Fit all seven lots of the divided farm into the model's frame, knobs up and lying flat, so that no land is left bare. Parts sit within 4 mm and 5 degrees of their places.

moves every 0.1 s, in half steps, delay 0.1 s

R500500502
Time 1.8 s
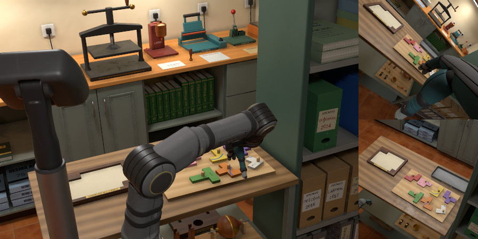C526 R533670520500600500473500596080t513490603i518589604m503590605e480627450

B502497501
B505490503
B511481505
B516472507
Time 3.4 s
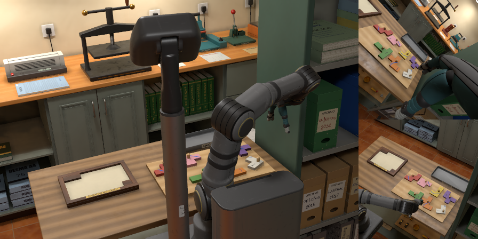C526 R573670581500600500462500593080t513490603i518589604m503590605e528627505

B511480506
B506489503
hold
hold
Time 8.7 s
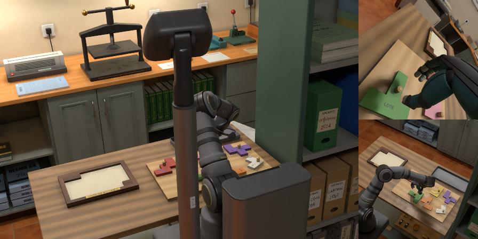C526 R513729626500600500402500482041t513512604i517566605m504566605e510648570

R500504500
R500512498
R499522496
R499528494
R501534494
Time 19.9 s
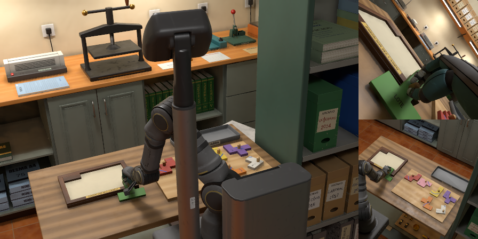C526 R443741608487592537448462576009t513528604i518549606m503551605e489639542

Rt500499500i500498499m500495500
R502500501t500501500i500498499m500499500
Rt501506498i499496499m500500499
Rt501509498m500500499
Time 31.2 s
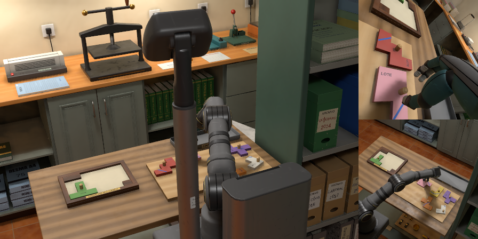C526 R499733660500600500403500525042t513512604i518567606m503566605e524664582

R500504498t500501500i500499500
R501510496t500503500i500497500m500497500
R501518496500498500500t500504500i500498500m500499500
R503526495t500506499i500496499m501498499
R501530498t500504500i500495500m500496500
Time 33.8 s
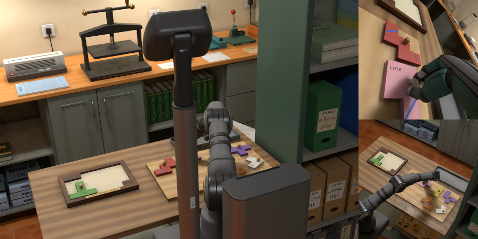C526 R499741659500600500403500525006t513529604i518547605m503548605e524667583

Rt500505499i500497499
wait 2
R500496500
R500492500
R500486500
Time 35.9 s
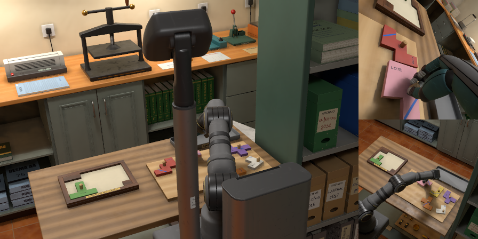C526 R499738659500600500403500525006t513529604i518546605m503548605e524665582

R500486500
R500472500
R489458498500504500500t499505498
R476452495500508500500
R457462492500518500500
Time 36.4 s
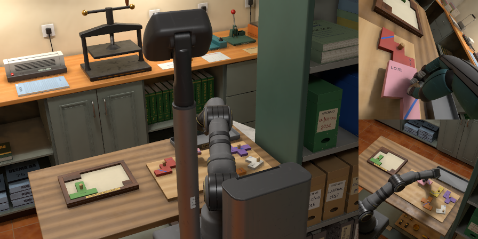C526 R499734659500600500403500525006t513529604i518546605m503548605e524663581

R444476489498530500500e464454472
R435490485498538500500
R433496485498540500500
R433500485500540500500
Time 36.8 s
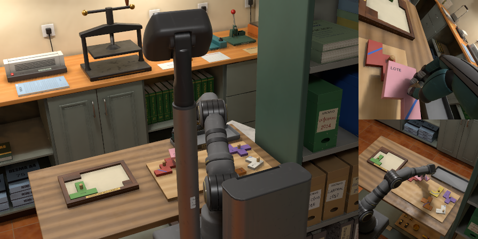C526 R490729657499600499408500539006t512529604i518546605m503548605e519656577

R433500485500542502500
R433498485500542502500
R433498485499542502500
R433498485499540502500
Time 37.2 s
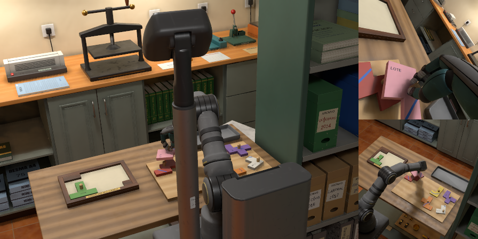C526 R478730655499600499420499561006t512529604i518546605m503548605e512650572

R435498485499540502500
R435498485500540502500
R435498485500542500500
R433500485500542500500
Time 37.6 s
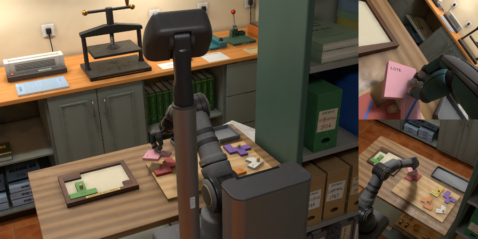C526 R467729652497600499437499578006t512529604i518546605m503548605e504647567

R431500486500542502500
R431500486500542502500t499506498
R433498485500542502500i500497499m501497499
R433500487500542502500
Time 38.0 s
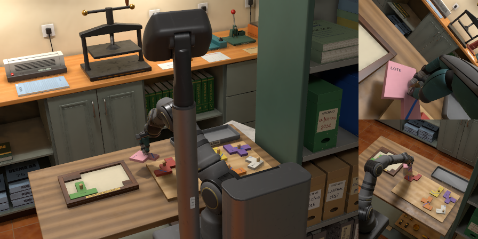C526 R455730650496600499459499591006t512529604i518546605m503548605e491649560

R433500487502542501500t500507499
R431500486502540501500
R430498484502540501500
R432498483500542502500
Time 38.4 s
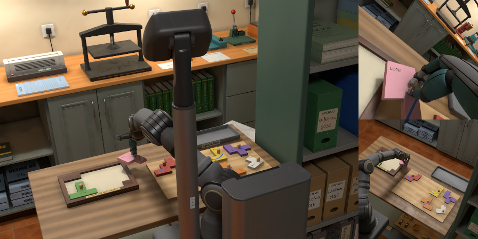C526 R443730647495600500482499598005t512529604i518546605m504549606e477656553

R435502485500542502500
R445520486502536501500
R461538491502530501500
R478546495
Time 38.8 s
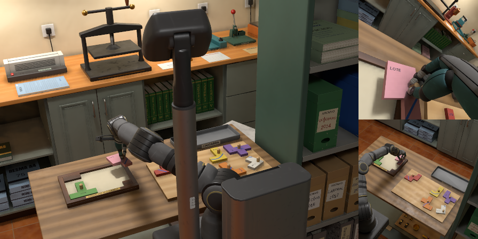C526 R432731645495600502506498600005t512529605i518546605m504549606e468668548

R491542498
R500528500
hold
hold
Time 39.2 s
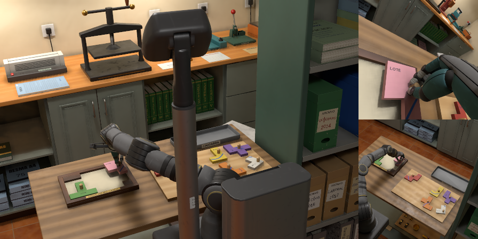C526 R429737644495600503514498599005t512529605i518546605m504549606e466674548

hold
hold
R500498500500504500500
R499498496502512500500t501507497m500496498
R499502496504514499500
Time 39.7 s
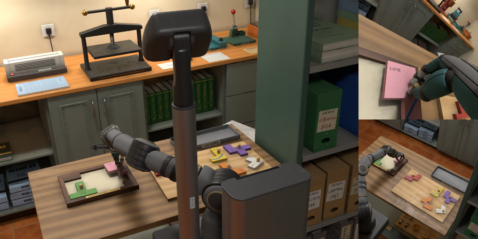C526 R429738644495600503514498599005t512529605i518546605m504549606e466675548

R501506498
R502510500t501505499
R502512501t500504499i499498499m500497499
R502510501
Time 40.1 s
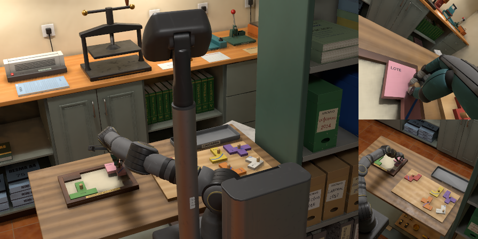C526 R428739644495600505520496598005t513529604i518546605m503548605e465677547

hold
Ri500498500
hold
hold
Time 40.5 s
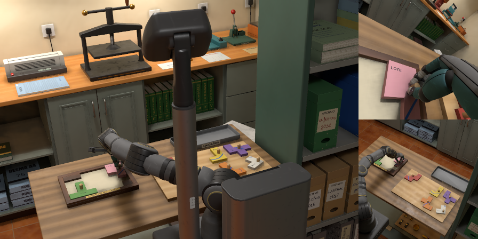C526 R428741644495600505520496598006t513529604i517547605m503548605e465678548

hold
R502500501500498500500
R502500501502494501500e497500495
R503502503502492501500e499498494
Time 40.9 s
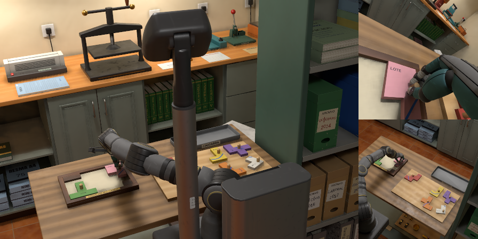C526 R428741644495600505519496598006t513529604i518546606m503548606e465678548

R503502503500492502500
R503500503500494500500
R502500501
hold
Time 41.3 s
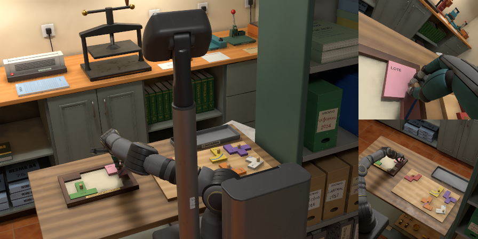C526 R429741644495600506515495599006t513529604i518546606m503548606e465677547

hold
R502500501500496500500
R502500501500494500500
hold
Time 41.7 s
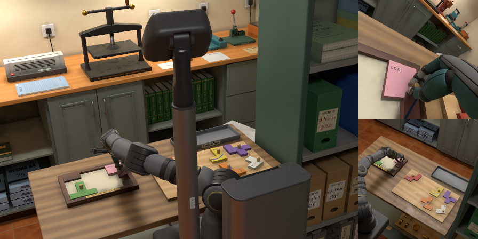C526 R429742644495600506514495599006t513529604i518546606m503548606e465677547

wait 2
Rt500504499m501498499
Rt500501500i500499500m500499500
Rt500499500i500501500m500501500
Rt500499500i500502500
Rt500498500i500502500m500502500
Rt500497500i500503500m500503500
Rt500494500i500507500m500507500
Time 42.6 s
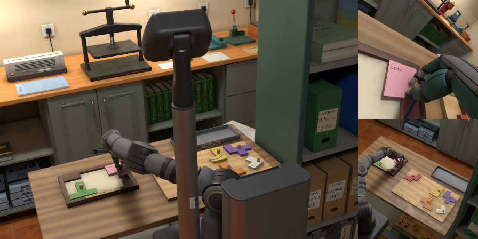C526 R429742644495600506512495599009t513527605i518548606m503550606e465677547

Rt500490500i500513500m500511500
Rt500492500
hold
hold
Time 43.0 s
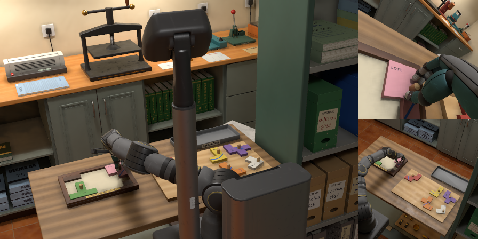C526 R429742644495600506512495599028t513519605i518559606m503560606e465677547

hold
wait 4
R502480501
R504460501
R515438505
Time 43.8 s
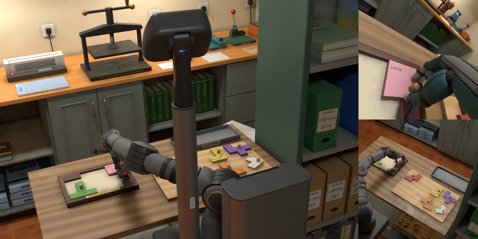C526 R429741644495600506512495599032t512517605i518562606m503562606e465676547

R531428509500504500500t500499500i500501500m501501500
R560442517498506500500
R583466521498508499500
R601486525498508499500
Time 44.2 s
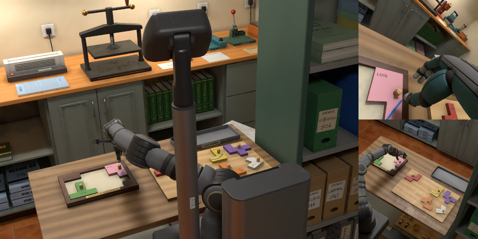C526 R433730645495600506514495599033t512517605i518562606m504562606e467669547

R607494526498508499500t500499500e518468508
R609498527498508499500
R608498530500508498500i500501500m500501500
R608500530500508498500
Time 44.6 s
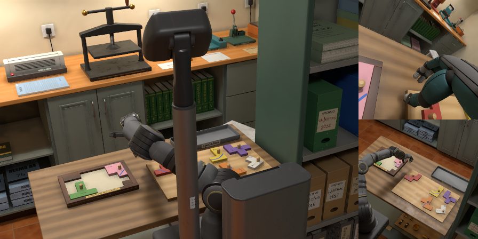C526 R450729650496600505518496598034t512516605i518563606m504562606e470663548

R606500530498510499500t500499500
R607500528498510499500
R607498528498510499500m500501499
R607500526500508498500
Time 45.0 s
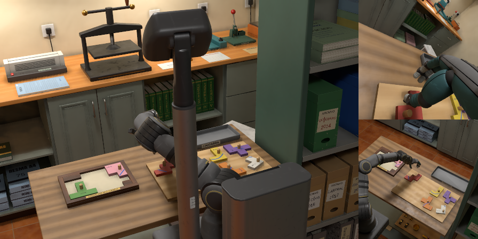C526 R469729655497600504524497597035t512515605i518563606m504563606e475659553

R607500526500508498500i500501500
R607500528500508500500
R608498530498508500500t501499500
R608498530498508499500
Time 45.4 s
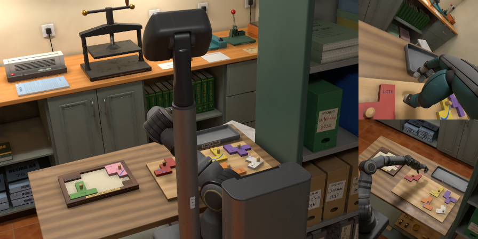C526 R487729659498600504528497596036t512515605i518564606m504564605e482656558

R606496530498508499500m500501500
R605498528498510499500t500499500e539504536
R604498529500510500500i500501499e539508536
R604498529500508500500
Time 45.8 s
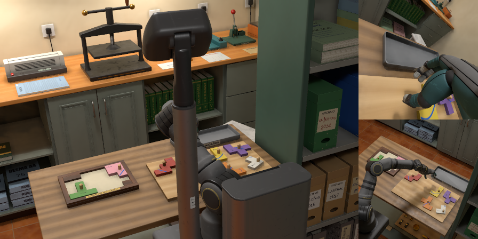C526 R505729664498600502533499594038t513514605i518564606m504565605e490655565

R605500528500508498500t500499500m500501500
R605500528498508499500i500501500
R604502529498508499500t500499500
R605500528498508500500
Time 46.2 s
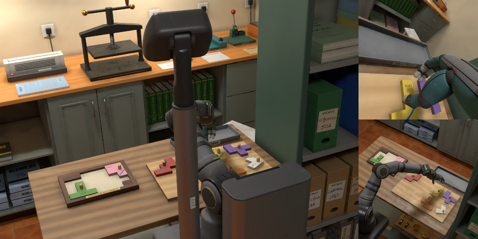C526 R523729669499600501538499593039t513513605i518565605m504566605e498657571

R604500529500508500500t500499500i500501500
R605500528500510500500
R601504525500508498500
R578516518500506498500
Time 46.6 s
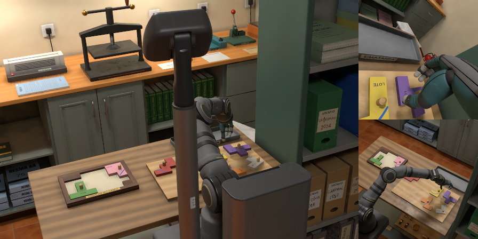C526 R541729674499600500542500591041t513513605i518566605m504566605e508661578

R550526511
R524524505
hold
hold
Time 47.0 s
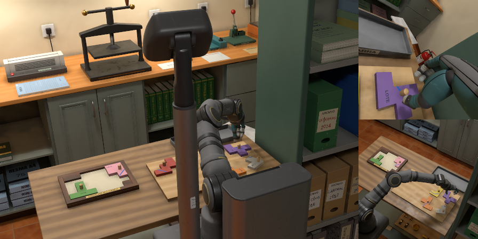C526 R552732676500600500545500590041t513513605i518566605m504566605e514665581

hold
hold
R500504500t500501500i500499500m500499500
R500510500t500503500i500498500m500498500
R502520500m500499500
